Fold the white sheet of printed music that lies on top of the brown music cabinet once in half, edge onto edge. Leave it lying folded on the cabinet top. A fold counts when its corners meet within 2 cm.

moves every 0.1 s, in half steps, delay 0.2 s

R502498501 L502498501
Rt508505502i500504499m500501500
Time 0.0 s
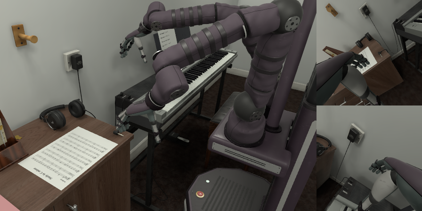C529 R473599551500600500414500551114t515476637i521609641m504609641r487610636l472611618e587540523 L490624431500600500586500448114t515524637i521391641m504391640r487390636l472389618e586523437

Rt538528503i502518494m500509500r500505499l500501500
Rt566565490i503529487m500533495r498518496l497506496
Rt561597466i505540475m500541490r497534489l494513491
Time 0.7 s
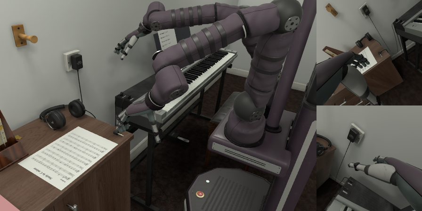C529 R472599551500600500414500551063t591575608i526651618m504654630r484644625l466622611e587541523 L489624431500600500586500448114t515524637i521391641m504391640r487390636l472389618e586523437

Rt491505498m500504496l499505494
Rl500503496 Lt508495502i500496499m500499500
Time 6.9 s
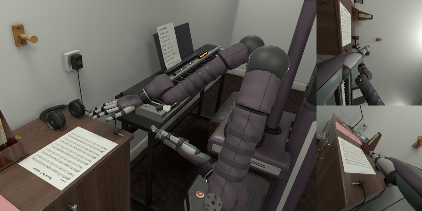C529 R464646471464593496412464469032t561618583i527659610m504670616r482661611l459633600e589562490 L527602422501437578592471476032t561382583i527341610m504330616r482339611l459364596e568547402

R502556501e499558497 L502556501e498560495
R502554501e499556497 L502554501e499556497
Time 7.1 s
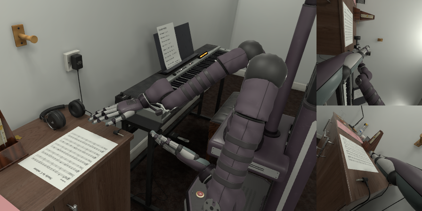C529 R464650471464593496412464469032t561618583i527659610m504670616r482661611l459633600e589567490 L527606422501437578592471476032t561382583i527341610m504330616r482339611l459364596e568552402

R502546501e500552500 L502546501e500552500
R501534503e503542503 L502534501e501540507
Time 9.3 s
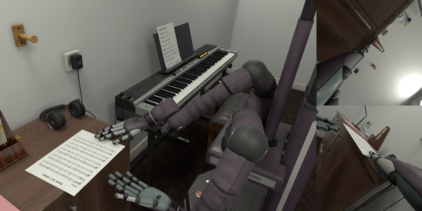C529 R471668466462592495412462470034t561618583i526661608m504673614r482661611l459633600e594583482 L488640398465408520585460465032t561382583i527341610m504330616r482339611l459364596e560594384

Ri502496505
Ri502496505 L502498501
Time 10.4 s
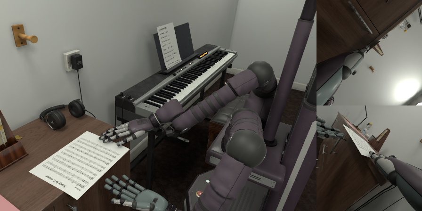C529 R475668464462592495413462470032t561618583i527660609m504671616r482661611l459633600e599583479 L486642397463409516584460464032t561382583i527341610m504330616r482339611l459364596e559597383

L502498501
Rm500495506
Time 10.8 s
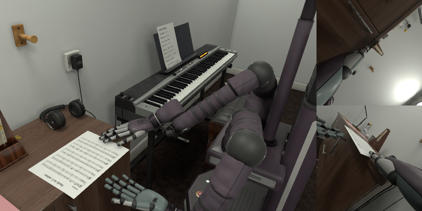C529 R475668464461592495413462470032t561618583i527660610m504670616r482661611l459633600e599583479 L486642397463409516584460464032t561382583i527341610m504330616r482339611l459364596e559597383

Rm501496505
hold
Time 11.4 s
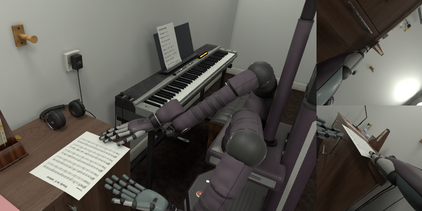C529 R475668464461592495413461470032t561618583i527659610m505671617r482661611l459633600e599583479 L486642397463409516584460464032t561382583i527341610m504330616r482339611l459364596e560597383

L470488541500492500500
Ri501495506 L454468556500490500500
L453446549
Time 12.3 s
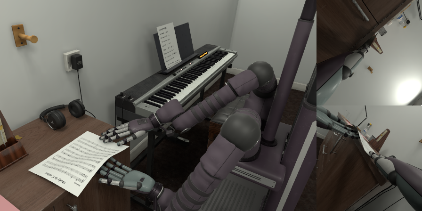C529 R475668464461592495413462470032t561618583i527660610m504671616r482661611l459633600e599583479 L474630408463409517586459470032t561382583i527341610m504330616r482339611l459364596e555588389

L438466553465506515500
Rm500496504 L458470549453506520500
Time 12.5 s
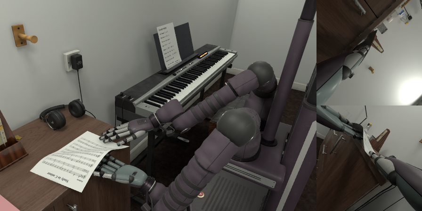C529 R475668464461592495413461470032t561618583i527660610m504671616r482661611l459633600e599583479 L467626412465409521587460470032t561382583i527341610m504330616r482339611l459364596e552587391

L478476543446506526500
Ri500495505 L496482533441506528500
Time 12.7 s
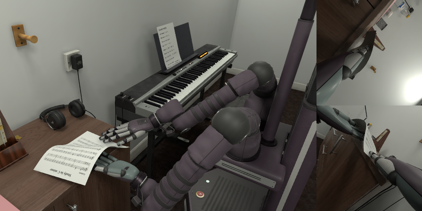C529 R475668464461592495413461470032t561618583i527660610m504671616r482661611l459633600e599583479 L462623417469410530588461473032t561382583i527341610m504330616r482339611l459364596e549587393

L507488528438506529500
L513492524438506529500
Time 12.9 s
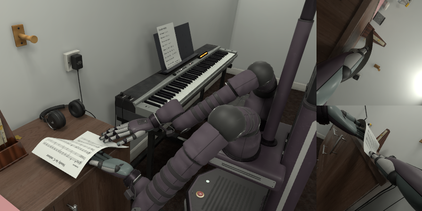C529 R475668464461592495413461470032t561618583i527660610m504670616r482661611l459633600e599583479 L459622422476413543590463477032t561382583i527341610m504330616r482339611l459364596e547586395

L517498521440506530500
L517500521440506530500
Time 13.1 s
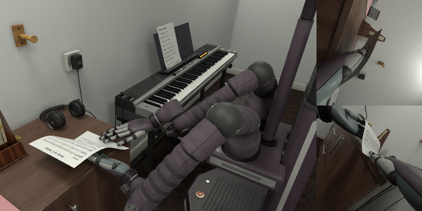C529 R475668464461592495413461470032t561618583i527660610m504670616r482661611l459633600e599583479 L460621425483421558592467481032t561382583i527341610m504330616r482339611l459364596e546584396

Ri501494506 L518504519439506531500
L518508519437506531500
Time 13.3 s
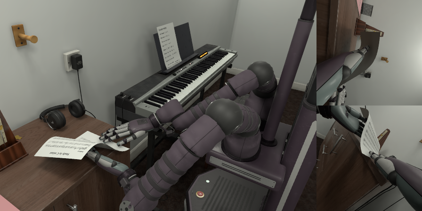C529 R475668464461592495413462470032t561618583i527660609m504670616r482661611l459633600e599583479 L462621428491431572595471485032t561382583i527341610m504330616r482339611l459364596e546583398

L518510517439506531500
R504508502 L519512515440506530500
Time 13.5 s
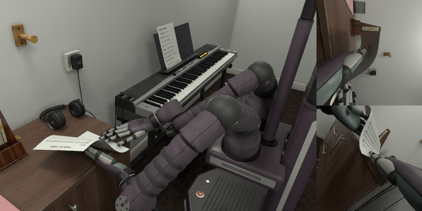C529 R475668464461592495413462470032t561618583i527659610m504670616r482661611l459633600e599583479 L463622430497444583597477488032t561382583i527341610m504330616r482339611l459364596e546581399

L517516515439504531500
L517518515439504531500
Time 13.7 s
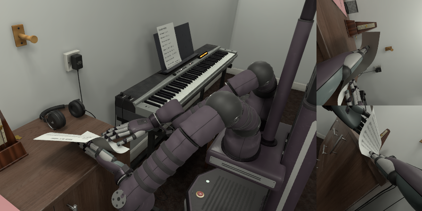C529 R475668464461592495413462470032t561618583i527659610m504670616r482661611l459633600e599583479 L465624432503460592598484490032t561382583i527341610m504330616r482339611l459364596e546578401

R498508504 L512520517439502531500
R491508511m501497505 L504524520439502531500
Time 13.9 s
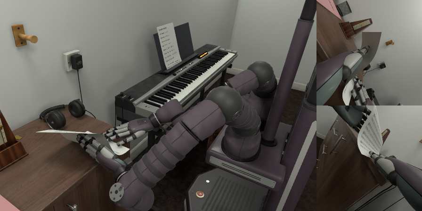C529 R475668464461592495413462470032t561618583i527659610m504670616r482661611l459633600e599583479 L467626433507477597599491491032t561382583i527341610m504330616r482339611l459364596e546576403

R479508517i501495506 L492526527439500531500
R469508523i500495506m500497504 L481528531439500531500
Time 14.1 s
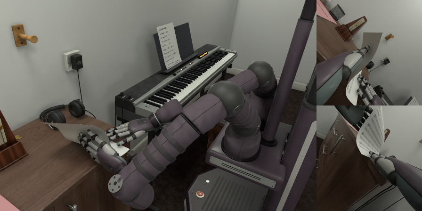C529 R475668464461592495413462470032t561618583i527659610m504670616r482661611l459633600e599583479 L468629434509495599600498491032t561382583i527341610m504330616r482339611l459364596e547572406

R463508527m499492508 L475528535438498529500
R460510530m498497503 L471528535438498529500
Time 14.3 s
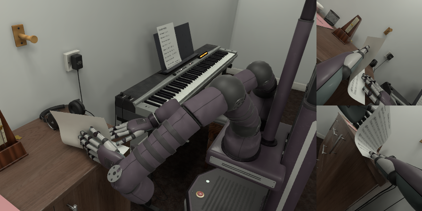C529 R474668465461592495413461469032t561618583i528659610m506671617r482661611l459633600e597583480 L468632436509513599599506490032t561382583i527341610m504330616r482339611l459364596e548569408

R458510534i499496505 L468528536438496529500
R458512534m498499500 L468528531436496528500
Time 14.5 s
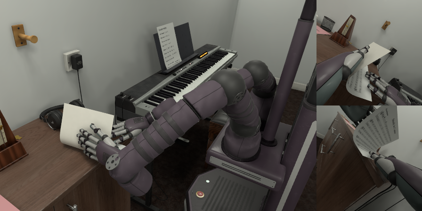C529 R470668466461592495413461469031t561618583i528658611m506670618r482661611l459633600e594583482 L465636439507531595599512489032t561382583i527341610m504330616r482339611l459364596e548566411

R462512531i499497503m498499500 L469528530436496528500
R468512527i498497503m498499500 L473526525436496528500
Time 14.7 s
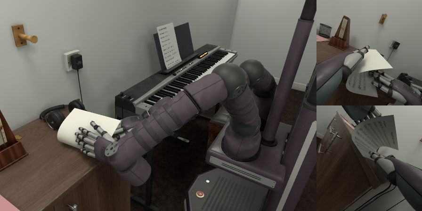C529 R467668469460592495413461469030t561618583i528658612m506669619r482661611l459633600e591584484 L462639441503547588598518487032t561382583i527341610m504330616r482339611l459364596e549563415

R477512522m498499499 L481528518436494528500
Ri499497503 L491528509437494526500
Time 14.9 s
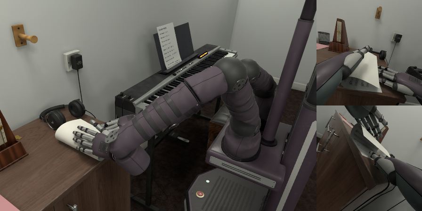C529 R463668471461592495413461469031t561618583i528658612m505669619r482661611l459633600e588584487 L459643443497563578596523485032t561382583i527341610m504330616r482339611l459364596e550560418

R496502509i499497503m498498499 L498528504437492526500
R503488508 L502528501437492526500
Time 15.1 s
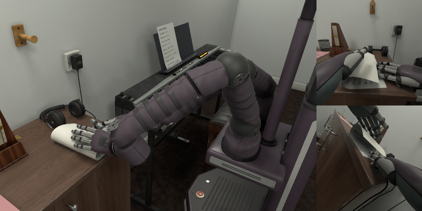C529 R461668472461592495413461469032t561618583i527659611m505670617r482661611l459633600e585584489 L457646444491575565594528481032t561382583i527341610m504330616r482339611l459364596e552557421

R510476518m499497502 L505526503441492523500
R518470533i499496504m500496504 L508526506450492517500
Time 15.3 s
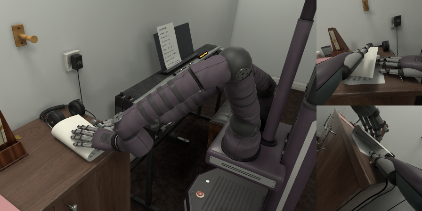C529 R460668473461592495413462469032t561618583i527660609m504670616r482661611l459633600e584584489 L456648444486583555593530479032t561382583i527341610m504330616r482339611l459364596e555554424

R529466551m501499502 L510524511460492515500
R537466568i500502498m502501501 L511524514466492513500
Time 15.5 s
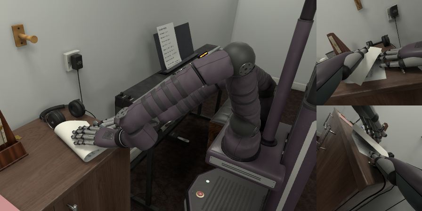C529 R460667474463593496412463469030t561618583i527658612m503668616r482661611l459633600e584583491 L455652443476591535591534475032t561382583i527341610m504330616r482339611l459364596e557552427

R537472563i501504496 L510520511473494510500
R525484542m501502499
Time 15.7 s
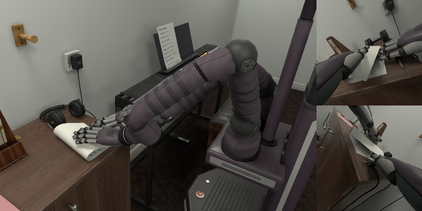C529 R462664478463593496412464469028t561618583i526655614m503666619r482661611l459633600e585579493 L456654443472593523590534473032t561382583i527341610m504330616r482339611l459364596e559551429

Rm500502498
Rm500502498 L503500499497500501500
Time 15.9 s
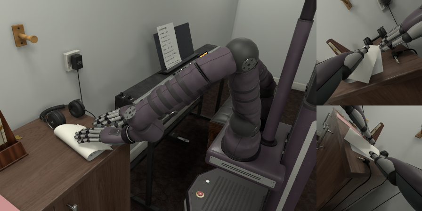C529 R465662484463593496412464469030t561618583i526658612m504668618r482661611l459633600e587574497 L456656444468594514589534472032t561382583i527341610m504330616r482339611l459364596e559550429

hold
hold
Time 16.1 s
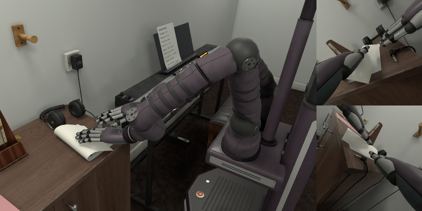C529 R466661486463593496412464469031t561618583i527659610m504669618r482661611l459633600e588572498 L456657444467594511589534471032t561382583i527341610m504330616r482339611l459364596e559550429

hold
hold
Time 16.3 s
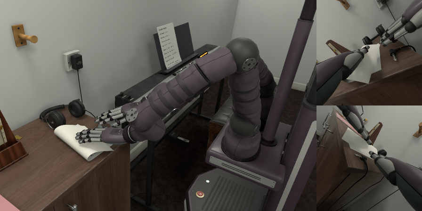C529 R467661486464593496412464469032t561618583i527659610m504671616r482661611l459633600e588572498 L457657444467594510589534471032t561382583i527341610m504330616r482339611l459364596e560550429

hold
R504496502
R504494502
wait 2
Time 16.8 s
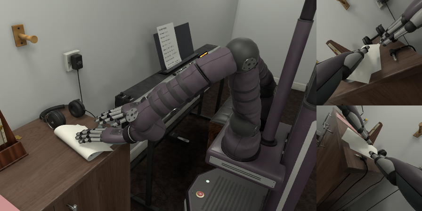C529 R467661486464593496412464469032t561618583i527659610m504671616r482661611l459633600e588572498 L456657444467594510589534471032t561382583i527341610m504330616r482339611l459364596e560550429

hold
L497498505
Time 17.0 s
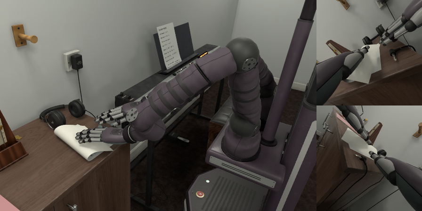C529 R467661486464593496412464469032t561618583i527659610m504671616r482661611l459633600e588571499 L456657444467594510589534471032t561382583i527341610m504330616r482339611l459364596e560550429

L492498512
L491498516
L491496516
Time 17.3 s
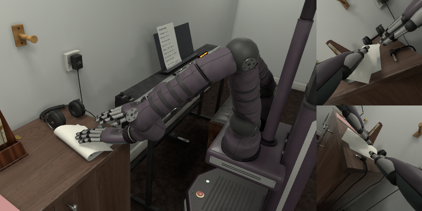C529 R467661486464593496412464469032t561618583i527659610m504671616r482661611l459633600e588571499 L456657444467594510589534471032t561382583i527341610m504330616r482339611l459364596e559550429

L495496511
hold
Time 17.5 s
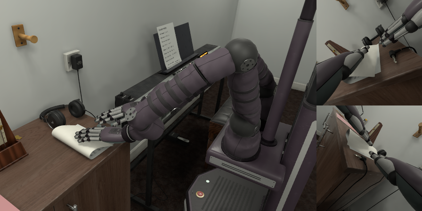C529 R467661486464593496412464469032t561618583i527659610m504671616r482661611l459633600e588571499 L455657445467594510589534471032t561382583i527341610m504330616r482339611l459364596e559550429

L501498503
hold
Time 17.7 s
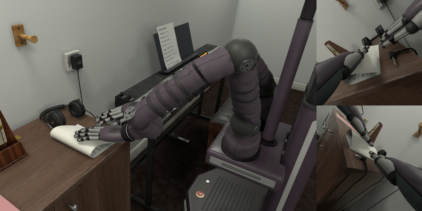C529 R467661486464593496412464469032t561618583i527659610m504671616r482661611l459633600e588571499 L454657446467594510589534471032t561382583i527341610m504330616r482339611l459364596e558551429

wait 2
R489496471500502500500 L509498504
R476494443500504500500 L514498509
